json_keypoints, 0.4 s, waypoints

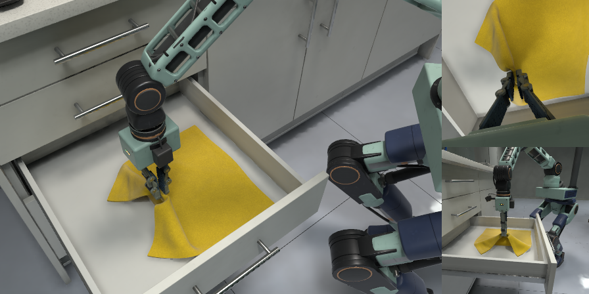R 614 139 561, 0 0 -100, -69 -72 0, 8. Camera 417 641 1302, 9 -65 -76, -99 -13 0
{"arm": {"points": [614.0, 139.2, 681.0, 623.6, 149.4, 561.0, 604.2, 129.4, 561.0]}}

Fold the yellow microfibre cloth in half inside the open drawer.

{"arm": {"points": [609.0, 133.6, 685.1, 618.0, 143.4, 565.0, 599.3, 124.1, 565.1]}}
